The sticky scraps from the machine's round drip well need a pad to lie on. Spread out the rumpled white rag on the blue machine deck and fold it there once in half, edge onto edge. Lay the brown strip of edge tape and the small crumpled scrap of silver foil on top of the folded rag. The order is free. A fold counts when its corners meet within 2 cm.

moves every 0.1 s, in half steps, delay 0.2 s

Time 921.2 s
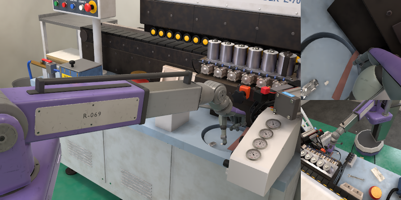C524 R576648510520597486561499579058t515495623i516600620m506536586r492531578l482532570e531593476

R515522491
R511518491i500503499r500500501
hold
R500500498
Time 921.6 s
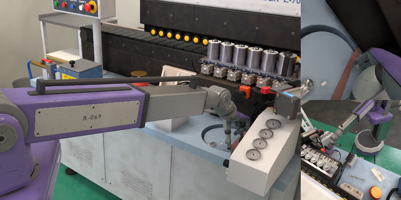C524 R580653510520597485561500579061t515493622i516601619m506536586r492531578l482532570e536598478

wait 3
R500500498
hold
hold
R498498498
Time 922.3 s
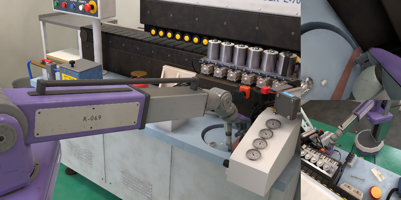C524 R580654510520597485561499579062t515492622i516602619m506536587r492531579l482532571e537599478

R498500498
Rt500504500i500499500
R500500498t500508500i500496501
Rt500511500i500493502
Rt500512500i499493502
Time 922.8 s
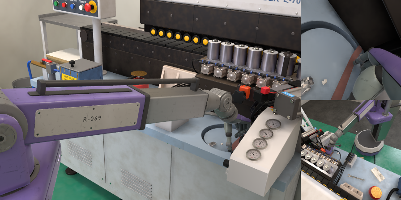C524 R580654509520597485561500579062t515492622i516601619m506536587r492531579l482532571e537600478

Rt501511500
Rt501505500i500494501
Rt501504501i500497501
Rt501504500
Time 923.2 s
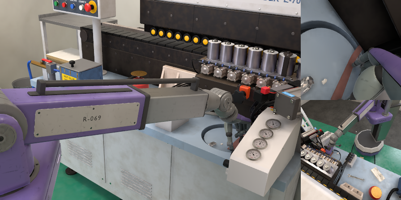C524 R581654509520597484561500579048t514502622i515594621m506536587r492531579l482532571e537599478

Ri500499500
Ri500497500
Rt502501501i500501500
Rt502503501i500498501
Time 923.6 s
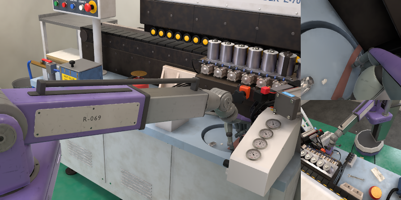C524 R581654509520597484561500579044t513504622i515591622m506536587r492531579l482532571e537599478

Ri500488501
Rt502506500i500490501
Rt502509500i500490500
Rt502511500i500492500
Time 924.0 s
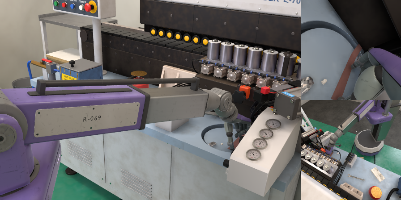C524 R581654509520597484561500579041t514505622i515587623m506536587r492531579l482532571e537599478

Ri500494500
Rt502496500i500495500
Ri500496500
Rt502505500i501494500m500500499r500500498l501500499
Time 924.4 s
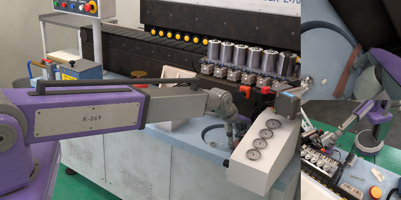C524 R581654509520597484561500579030t514511622i515575623m506536587r492531579l482532571e537599478

Rt502514499i501487499m500499496r500499496l501500497
Rt502521498i502483497m500498496l502499496
Rt502519497i501485497m500498496r500499496l502499496
Rt502515497i501489497m501498496r500499496l502500496
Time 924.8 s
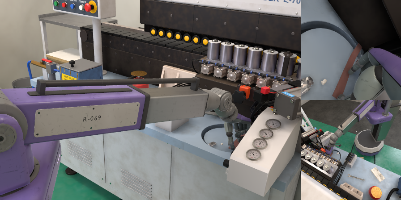C524 R581654509520597485561500579026t514511622i516569623m506536585r492531577l482532569e537599478

Rt501503500i500498500m501499496r500499496l501499496
R500500498t500497501i499503501m500499496r500499496
Rt500498501i500502501m500500497r500499496l500500498
R500502498t500507500i500496499m500500497
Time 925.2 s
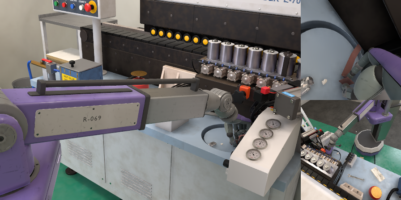C524 R581654509520597485561500579000t516531619i517553620m507533580r492530573l483531564e537600478

Rt500509499i501494498r500500497
Rt501511498i501493498m500500498r500500497
Rt501511498i502489496m500500498l501500499
Rt502511497i502488495m500500498r500500497
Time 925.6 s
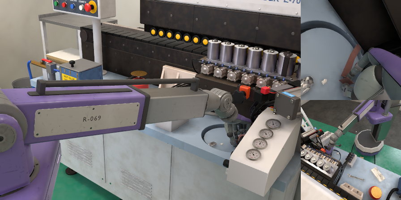C524 R581654509520597485561500579000t515533620i517552620m507533576r492529570l483531561e537600477

Rt502513497i503486494m500500498r500500497l501500499
Rt503516495i503486493m500499497r500500496l500500499
Rt503517495i503486494l500500498
Rm500500497r499500496
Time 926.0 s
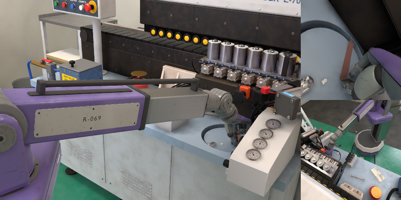C524 R581654509520597485561500579000t515536620i518548619m507533574r492529568l483531560e537600478

Ri503485493m500500498
hold
hold
R486490499501500490500
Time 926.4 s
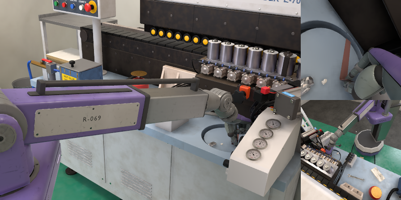C524 R581654509520597485561500579000t514538621i518548619m507533571r492529565l483531557e537600478

R474476495502500482500t504516493m500500499r500500498l501500500
R467462491504502480500t503514495i502488495
R468456483508502485500t503509497i501494497
R467450472511500491500t503507498i501495498
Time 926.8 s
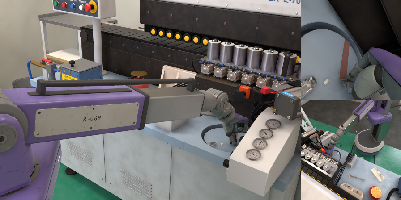C524 R579652509526595485561496579000t514538621i518548619m507533570r492529565l483531557e532599477

R468442463515498495500m500500501
R466438458516498498500l501500501
R464436460516500500500t503509497i501491496
R459434470515498508500t503511496i501489495
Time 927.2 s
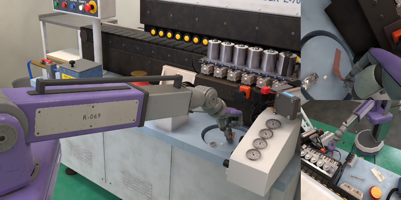C524 R573643505533594491561486578000t515538621i518550619m507533570r492529564l483531557e523594469

R456430481514496518500t503512495i502488495
R451428491513494525500t504514494i503487494m500500499
R450430499511496527500t504516493i503485493
R451434503511496525500t504516493
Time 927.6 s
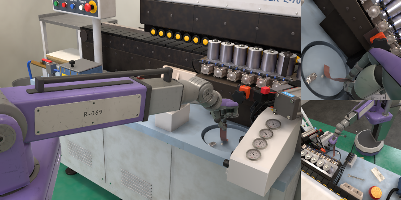C524 R565630499529596502560480577000t515538621i518549619m507533571r492529564l483531557e516584459

R457444504510496523500
R474464501506496517500l501500500
hold
Rt503514494i502488495
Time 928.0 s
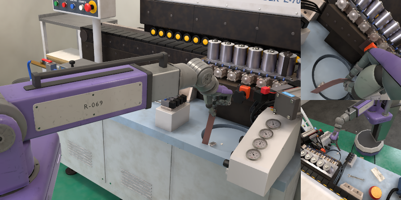C524 R556619500514599509561484578000t515539621i518549619m507533570r492529564l483531557e514572456

Rt503509497i501493498
Rt503506498i501494498
R483494506500498498500m500500501l500500501
R458488520500492496500
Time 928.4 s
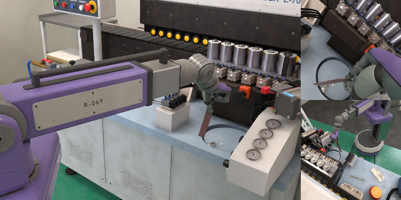C524 R553616500509599511561486578000t515539621i519549619m507533570r492529564l483531556e515570456

R430480535503488494500t502508497l501500502
R411474543503484492500
R400472550503482492500
R396472554503480492500t503510496i501493497
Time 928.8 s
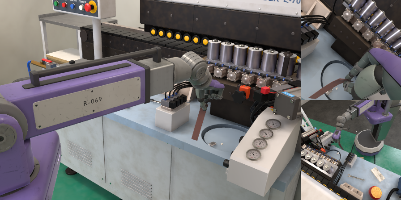C524 R548615503510599511558485580000t515537621i518549619m507533570r492529564l483530557e508569458

R398476556505478490500t503512495i501491496l501501500
R398482558507476491500t503513494i501489495
R399486560509474491500t504514494i502487494m500500499
R401490564511472491500t504516494i503486494
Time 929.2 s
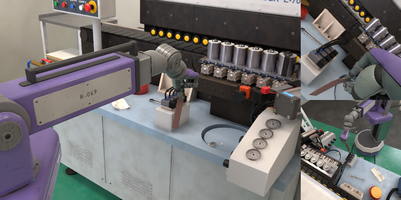C524 R529610513514598514547480586000t515538621i519550619m507533571r492529564l483530557e493567463

R403494568511472491500t504517493l500500501
R404496571513472491500
R408498575511472493500
R415500580509474495500
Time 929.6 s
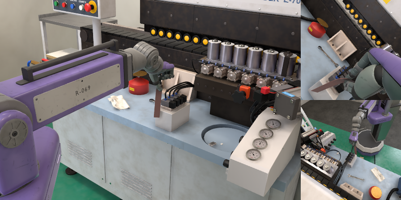C524 R507607528519595524527472592000t515539621i518549619m507533570r492529564l483531556e479568468

R423502587504476496500
R430504593504478498500
R436506598502478498500
R439506602502478498500
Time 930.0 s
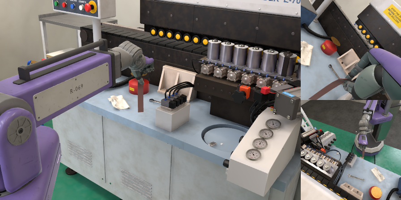C524 R490607544518593531510467594000t515539621i518549619m507533570r492529564l482531557e470570479

R439506602502478498500
R439506602502478496500
R440506600502478496500
R442506599502478498500t505518491
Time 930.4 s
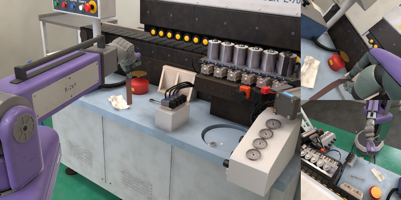C524 R477609564515593534495466594000t515539621i518549619m507533570r492529564l482531557e465571497

R442508601500478498500
R444510599500480498500
R448512593502480498500i502488495
R460514580502482500500
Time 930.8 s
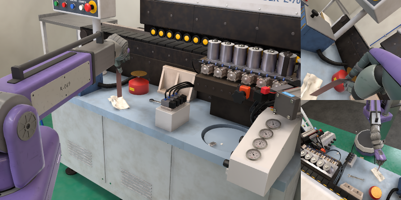C524 R465610584512592537481466592000t515539621i518549619m507533570r492529564l482531557e461572516

R469516569502482500500
R476518562502484500500
R483514545502486500500i501487494
R494508523
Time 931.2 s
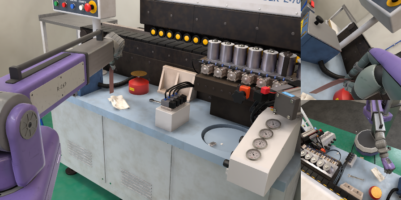C524 R456613600509592538469466589000t515539620i520549619m507533570r492529564l482531557e458575533

hold
Rt504511496i502492497l501500500
Rt502506498i501495498
R500498498500502500500i501494498m500500501l501500501
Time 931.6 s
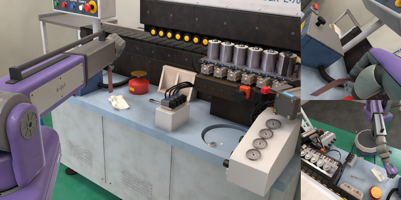C524 R454616606506592539464466587000t515539620i518549619m507533570r492529564l482531557e459577539

R500502496500516500500
R498506496500530500500
R499506494500538500500t503509497
R499506494500538500500t503511496i501492497
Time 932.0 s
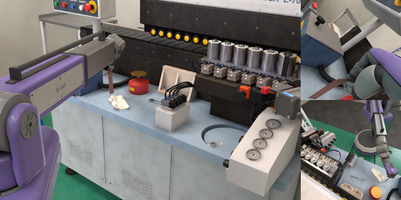C524 R454616606507592539465466587000t515538621i518549619m507533570r492529564l483531557e457577539

R501508490502532500500t503513495i501490496
R502512484502524500500t503514494i502489495
R509518473504514500500t503513495i501491496m500500499
R514524465504506500500t503507498i501495498
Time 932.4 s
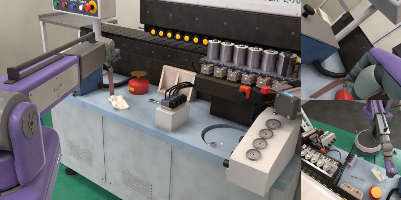C524 R454618605515592536487466593000t515538621i518549619m507533571r492529564l483531557e449579536

R518530460504500500500m501500500
R518532458m500500501
R519536456502500500500
R516538457
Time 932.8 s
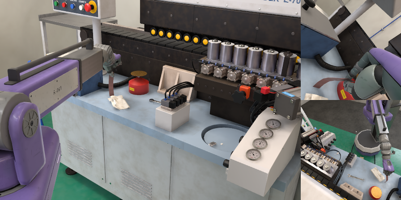C524 R457623599518591537495463593000t515538621i518550619m507533570r492529564l483531557e449584530

R519538456
R519540456
R516538457
R514540463498500500500
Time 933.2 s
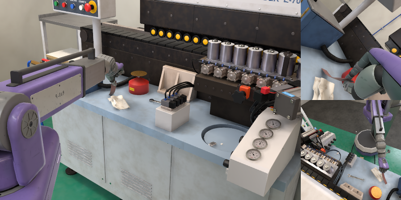C524 R460630591518591538495462592000t515538621i518550619m507533571r492529564l483531557e451591521

R513536469
R513534473496500500500
R511532475
R511532475496500498500
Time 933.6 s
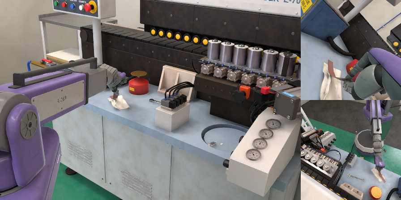C524 R463638584518591538495463593000t515538621i518550619m507533571r492529564l483531557e454597515

R508532477496500498500
R508530479
R506518484498500500500
hold
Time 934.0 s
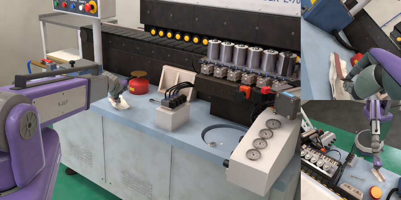C524 R465645579519592535494465594000t515538621i518550619m507533571r492529564l483531557e455602511

hold
hold
Rt501504499i501497499r500501500
Rt500499500i500499500r500499500l500499500
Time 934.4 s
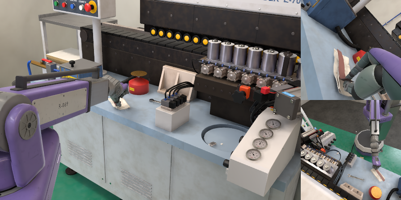C524 R466648577519592535494466594000t515538621i518550619m507533571r492529564l483531557e455604510

Ri500501500r500500499l500500499
Rr500500499l500500499
Rt501500499l500501500
Ri500501500
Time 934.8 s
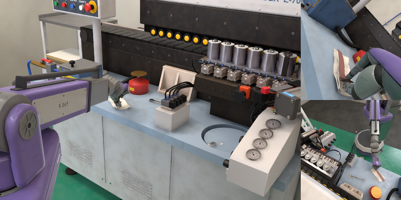C524 R466648577519592535494466594000t514535622i518552620m507533571r492528564l482530556e455604510

Rt501497500i499503501
Rt501497500i499504501
hold
Rt500499500i500501500
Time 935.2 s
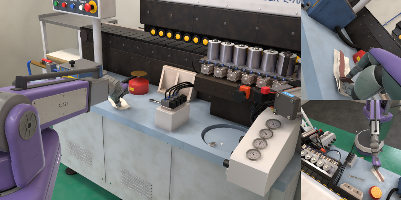C524 R466648577519592535494466594000t515534621i518553620m507533571r492529564l482531556e455604510

Rt500501500i500499500
hold
Rt500498500i499505501m500501506r500500503l500500502
Rt500497500i499507501m500502509r499501506l500500505
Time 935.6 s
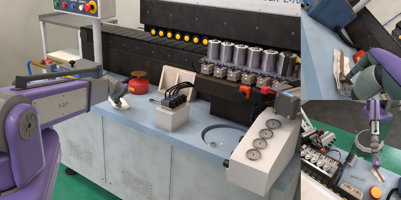C524 R466648577519592535494466594000t515531622i517555621m507533571r492529564l482531556e455604510

Ri499507501m500502509l500500510
Rt500498500m499503508r499502509l500500510
Rt500497500i500504500m499502507r500501503l500501507
Ri500504500r500501503l500502504
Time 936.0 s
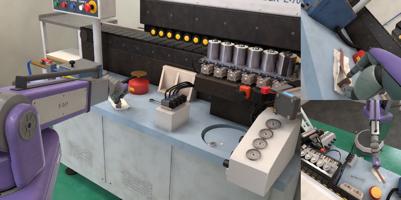C524 R466648577519592535494466594003t515529622i516561622m507534579r492530569l482531561e455604510

Rm500501503r500501503l501501502
Rt500501500m500500502l501501503
Rm500500501
Rt500502500r500500502l500500502
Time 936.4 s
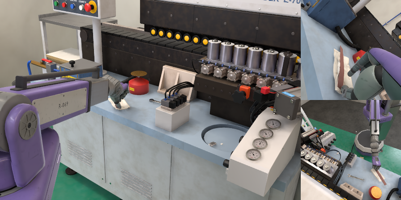C524 R466648577519592535494466594009t515527622i516565622m506536586r492531575l482532568e455604510

hold
hold
hold
hold
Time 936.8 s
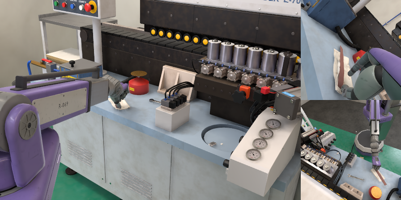C524 R466648577519592535494466594008t515528622i516566622m506536587r492532578l482532570e455604510

R500496500t500502499i500503500r500500499
R500494500t500497501i499506501
R500492498t500494501
R503488494t500494501
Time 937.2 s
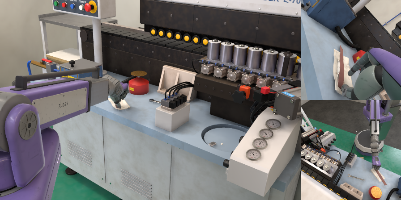C524 R466647577519592535494466594007t515529621i516567622m506536587r492532578l482532570e455604510

R503484490t500495500i500503500
R505482490t500495500i500503500
R505474488t500500499i500499500
R505460488t500498500i500502500
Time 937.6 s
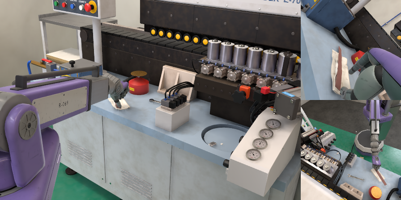C524 R466645576519592535494466594016t515523622i515573623m506536587r492532578l482532570e456602509

R506450484t500501500i500499500
R506448479t500496500i500504500
R511450469495502506500t500499500i500500499
R515454453487504513500t500496500i500504500
